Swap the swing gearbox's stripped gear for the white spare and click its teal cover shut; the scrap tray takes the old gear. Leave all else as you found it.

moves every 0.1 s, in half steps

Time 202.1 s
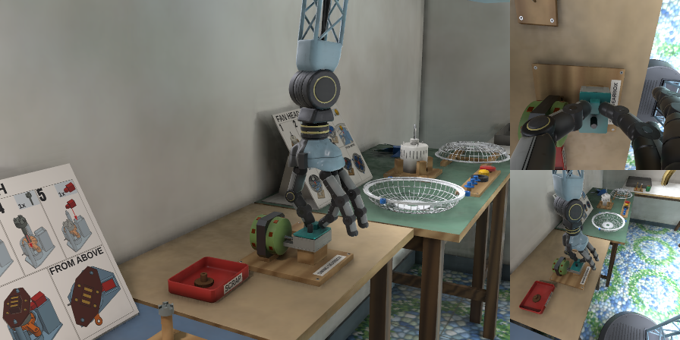C514 R530598539502600498584498447010t500483675i530594676m500516678r470595676e548414541

R499504498
R499506498
hold
R499508498
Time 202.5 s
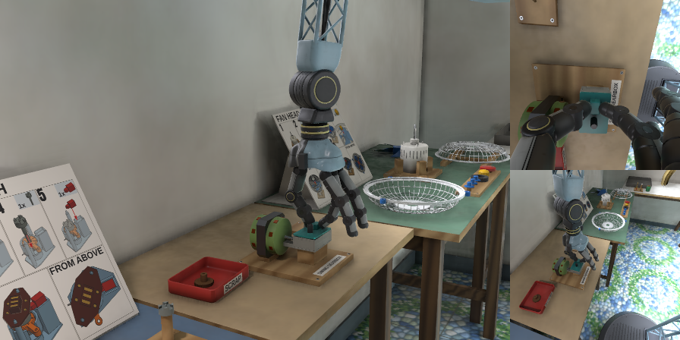C514 R530598539501600498585498447010t500483675i530594676m500516678r470595676e548414541

hold
R500500500
hold
hold
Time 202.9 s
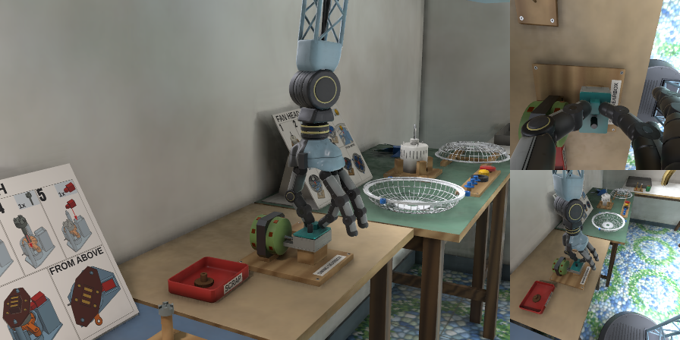C514 R530598539501600498584498447010t500483675i530594676m500516678r470595676e548414541

hold
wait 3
R499504498
R499508498
R499512498
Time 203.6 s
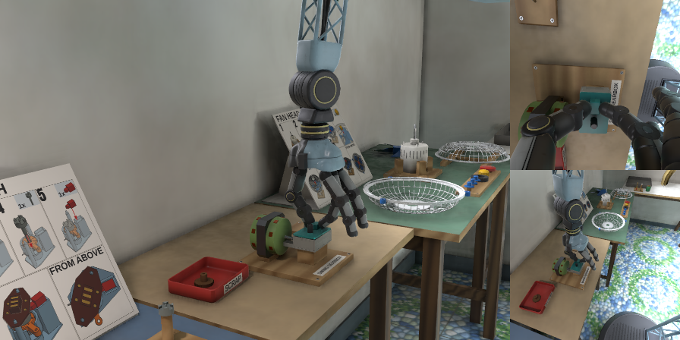C514 R530598539501600498584498447010t500483675i530594676m500516678r470595676e548414541

hold
hold
R499512498
R501514497
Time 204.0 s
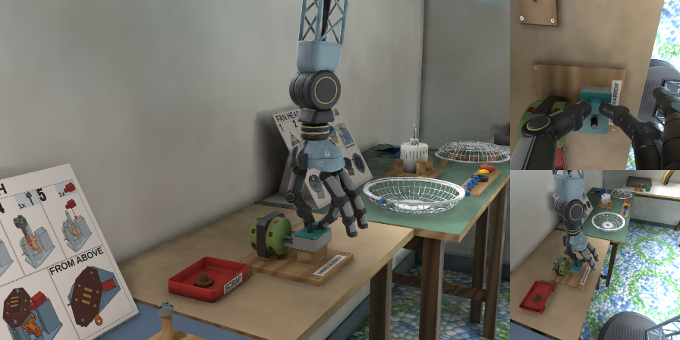C514 R530598539501600498584498447010t500483675i530594676m500516678r470595676e548415541

hold
hold
hold
hold
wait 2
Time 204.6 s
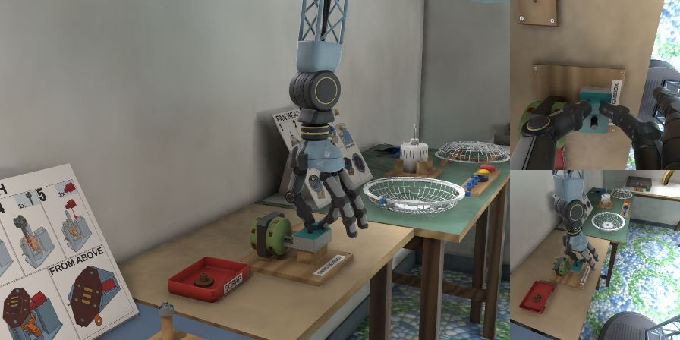C514 R530598539501600499584498446010t500483675i530594676m500516678r470595676e548415541

R499504498
R499508498
R499508498
R499504498
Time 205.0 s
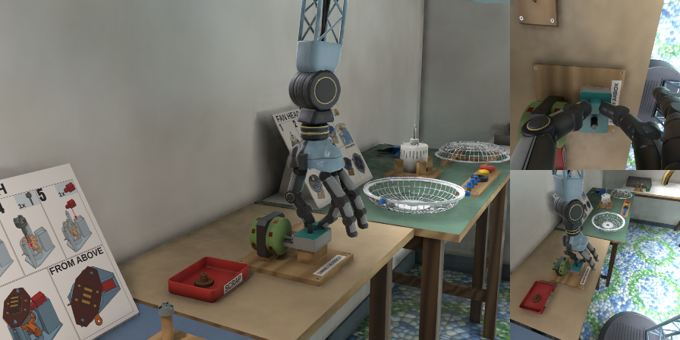C514 R530598539501600498584498447010t500483675i530594676m500516678r470595676e547415540

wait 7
R499502498
hold
R499502498
hold
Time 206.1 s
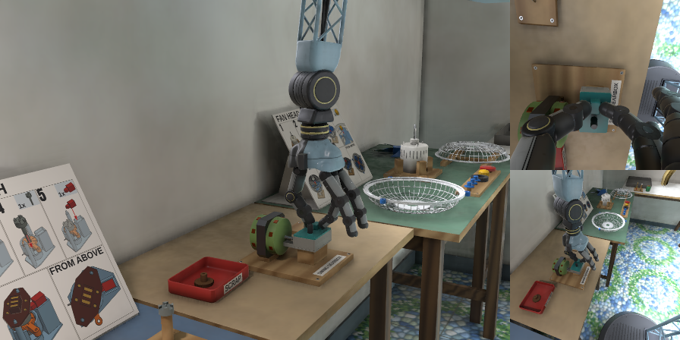C514 R530598539502600498584498447010t500483675i530594676m500516678r470595676e547414540

hold
hold
hold
hold
hold
R499500498
R499498498
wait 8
R500498500
hold
hold
hold
hold
hold
hold
hold
Rt500508497m500488496
Rt500499500m500499500
Rm500501500
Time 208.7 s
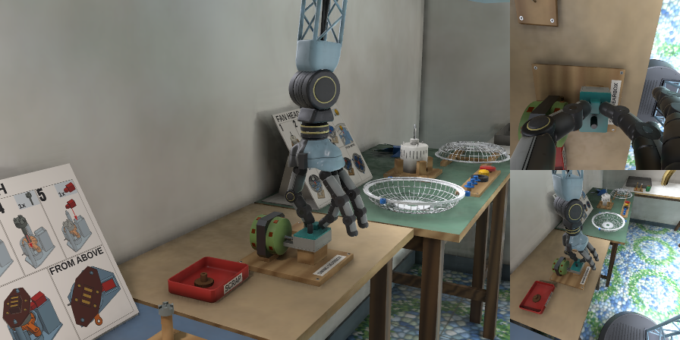C514 R530598539502600498585498447011t500482675i530594676m500516678r470595676e547414540

hold
Rt500499499m500500499
Rt500499500m500500499
Rt500495500i500502499m500504500r500502499
Rt500495500i500515492m500506500r500515492
Ri500520489m500505500r500517491
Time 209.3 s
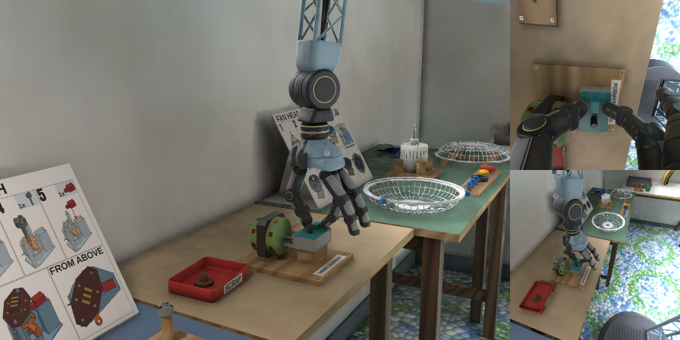C514 R530597539502600498585498447022t500477676i530603672m500522678r470603672e547414540

Ri500520488m500502500r500516490
R500492500i500516489r500515490
R500478500t500499500i500511492r500512491
R499466498r500509493
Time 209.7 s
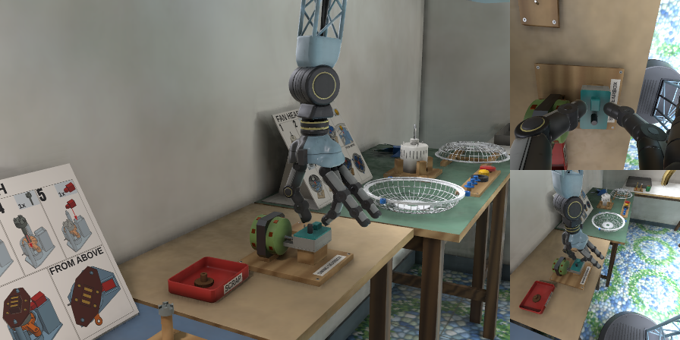C514 R530596539502600498584498447025t500476675i530622660m500523678r470621660e548412540

R499462498i500502498
R504452500t500496500i500503497m500504500r500504496
R516430504t500492500m500507500r500502498
R531428505t500489500m500510500
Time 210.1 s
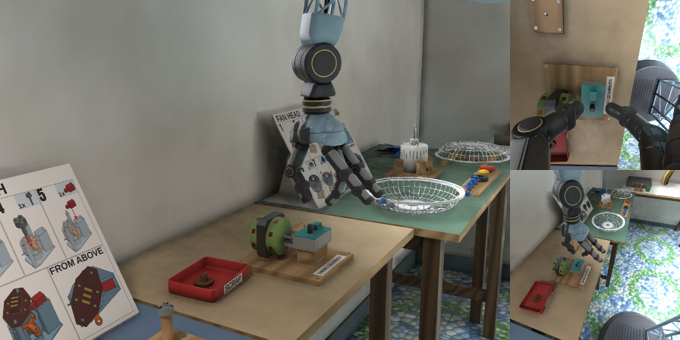C514 R531585540502600498584498446031t500472676i530622660m500527678r470622659e553402538

R540450505500502500500t500488500m500511500r500503497
R542474505500504500500t500488500m500511500
R541480506499504498500t500488500m500511500
R543478507499504498500t500488500m500511500
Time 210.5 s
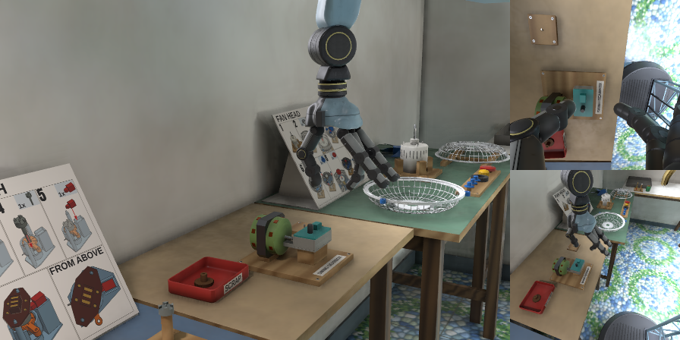C514 R540576541502600499583497445061t500457676i530622660m500541678r470622659e561394537

R547478505500506500500t500488500m500512500
R546480503500506500500t500488500m500512500
R542480505499504498500t500488500m500512500
R545478506499504498500t500488500m500512500
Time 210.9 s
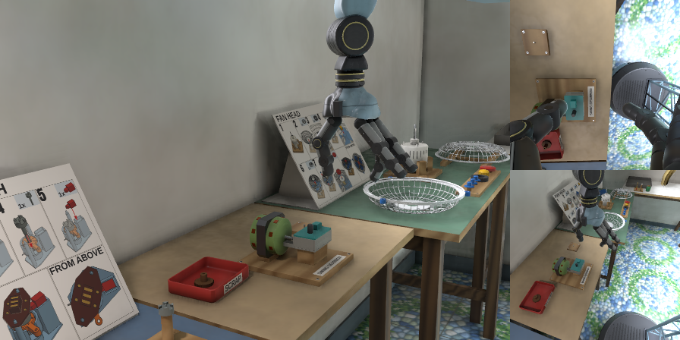C514 R550571542502600498581497442089t500443676i530622660m500556678r470622659e569389537

R546478508500506500500t500487500m500511500
R542476508500506500500t500487500m500511500
R541476506499504498500t500488500m500511500
R534482503t500487500m500511500
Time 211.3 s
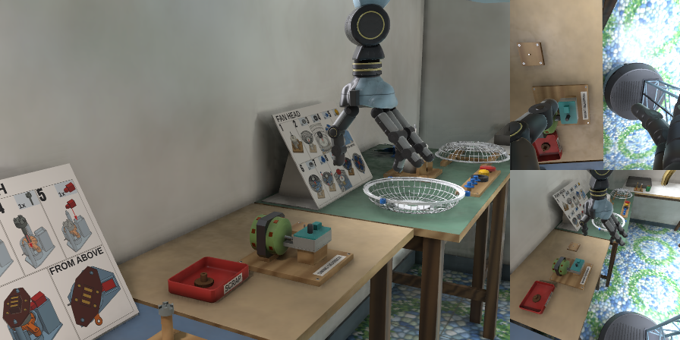C514 R558567544503600498579497439114t500430676i530622659m500568679r470622659e579384536

R520492502500502500500t500490500m500511499
Rt500489500m500511499
Rt500488500m500511500
Rt500486500m500512500
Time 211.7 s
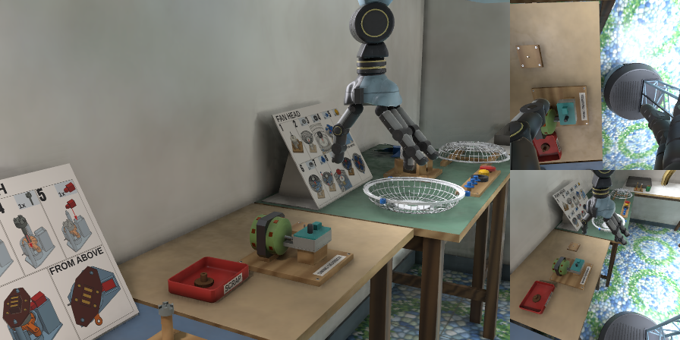C514 R560566544503600498579497438147t500415676i530622659m500585678r470622659e581383536

Rt500492500
hold
Rt500498499
hold
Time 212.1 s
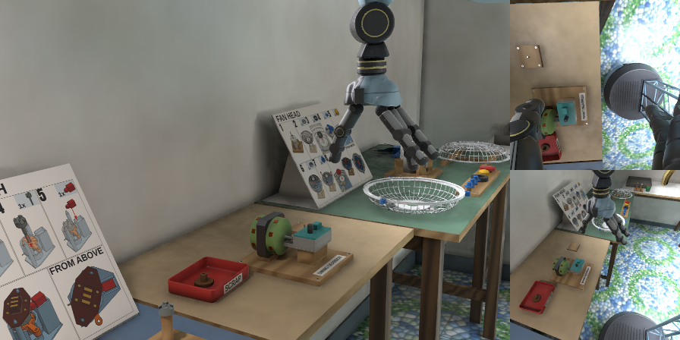C514 R560566544503600498579497438152t500409676i530622659m500591678r470622659e582383536

Rt500498500
Rt500499500
hold
hold
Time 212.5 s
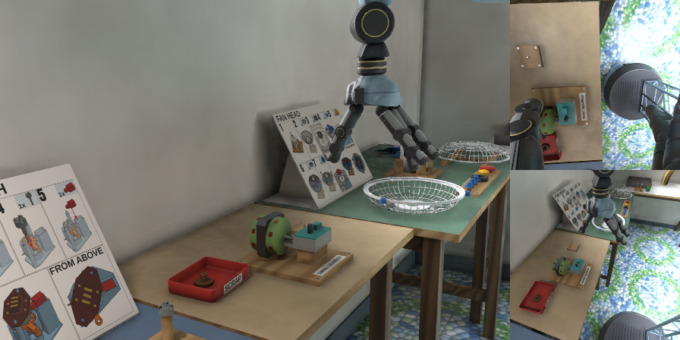C514 R560566544503600498579497438152t500407676i530622659m500590678r470622659e581383536

hold
hold
hold
hold
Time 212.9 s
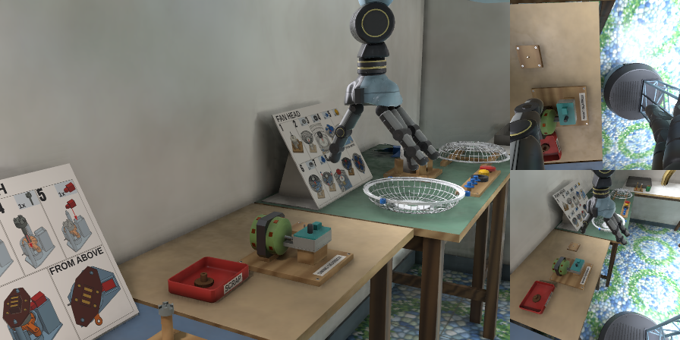C514 R560566544503600498579497438152t500407676i530622659m500590678r470622659e581383536

done
